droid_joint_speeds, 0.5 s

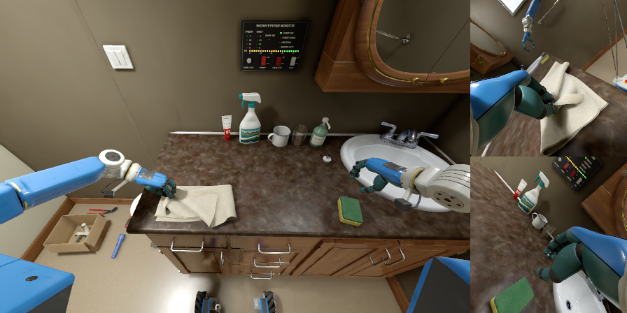R joints -33 93 13 123 -120 25 -149, 469 -394 991, 21 4 -98, 95 21 21, 33, tips 15 23 124, 21 70 126, 4 71 125. L joints 42 68 -65 83 142 -59 -101, 497 246 868, -1 -31 -95, 4 95 -31, 0, tips 14 -37 125, 21 -51 126, 2 -49 125. Torso joints 661. Base. Head 0 46. Camera 133 -1 1453, 70 0 -72, 0 -100 0

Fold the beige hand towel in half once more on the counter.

[1.13, -0.14, -1.00, 0.18, 0.05, 0.28, -0.27, 0.66, 0.000, 0.000, 0.000, 0.000, 0.000, 0.000, 0.000, 0.000, 0.000, 0.00, 0.00, 0.00, 0.01, 0.00, 0.01, 0.00, 1.00, 0.000, 0.000, 0.000, 0.000, 0.000, 0.000, 0.000, 0.000, 0.000, 0.001, 0.000, 0.000, 0.000, 0.00, 0.00]
